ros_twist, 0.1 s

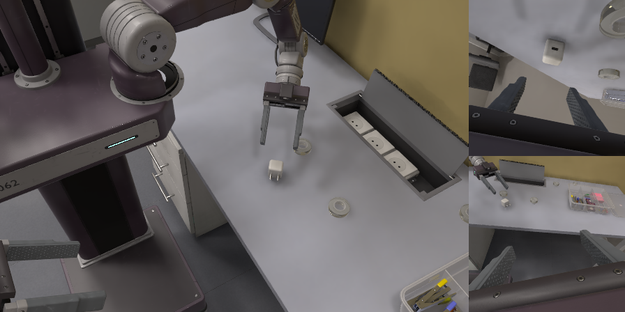R 392 -45 1063, 9 83 -55, 94 11 32, 110. L 170 456 848, 68 -56 -47, 64 77 0, 70. Camera 708 22 1620, -55 31 -77, 49 87 0

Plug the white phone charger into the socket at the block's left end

right_twist: {linear: {x: 0.002, y: -0.003, z: -0.009}, angular: {x: 0.00, y: 0.00, z: 0.00}}
right_gripper: {position: 0.110}
left_twist: {linear: {x: -0.003, y: 0.001, z: -0.015}, angular: {x: 0.00, y: 0.00, z: 0.00}}
left_gripper: {position: 0.070}
